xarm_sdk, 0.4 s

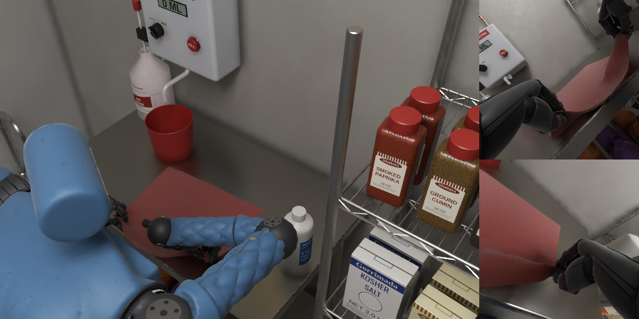R 358 1 970, -1 -7 -100, 99 -15 0, 0, tips 18 45 121, 25 58 124, 6 60 124, -13 55 122. L 315 305 941, 47 -12 -88, -85 23 -48, 0, tips 17 -40 123, 24 -54 125, 6 -53 125, -13 -48 121. Camera -200 -662 2116, 55 49 -68, 64 -77 -4
right.set_servo_cartesian([358.5, 1.3, 969.7, 179.8, 3.9, 81.2])
right.set_gripper_position(0)
right.move_thumb(18.1, 44.9, 120.7)
right.move_index(24.5, 58.4, 124.4)
right.move_middle(5.6, 60.2, 124.5)
right.move_ring(-13.3, 55.0, 121.8)
left.set_servo_cartesian([315.4, 305.3, 940.6, -151.2, 0.3, -105.2])
left.set_gripper_position(0)
left.move_thumb(16.6, -40.2, 123.3)
left.move_index(24.1, -54.3, 124.7)
left.move_middle(5.6, -53.1, 124.9)
left.move_ring(-12.6, -47.8, 121.3)

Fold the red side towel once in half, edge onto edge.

right.set_servo_cartesian([358.3, 2.7, 969.7, 180.4, 4.2, 80.8])
right.move_thumb(20.1, 65.9, 109.7)
right.move_index(23.5, 41.5, 117.5)
right.move_middle(5.6, 50.5, 120.3)
right.move_ring(-13.4, 54.1, 120.7)
left.set_servo_cartesian([344.4, 310.5, 964.7, -164.1, 0.2, -107.1])
left.move_thumb(21.0, -70.1, 107.8)
left.move_index(22.3, -36.4, 116.5)
left.move_middle(5.6, -43.5, 119.3)
left.move_ring(-12.2, -47.8, 121.3)
